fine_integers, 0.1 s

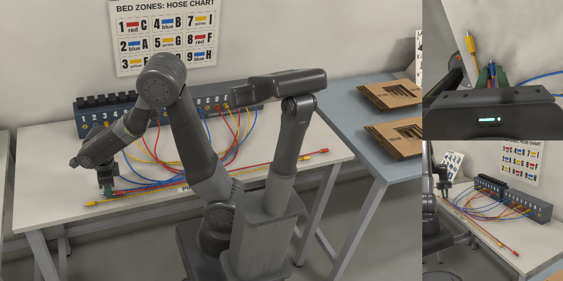R 314 320 16, 0 0 -100, 100 -5 0, 20. Base. Camera -611 331 1006, 71 -28 -65, -33 -94 6
31425,32017,1575,22711,21662,-38,1976,0,0,0

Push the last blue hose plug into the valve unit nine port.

31423,32002,1583,22712,21666,-27,0,2,-1,-2
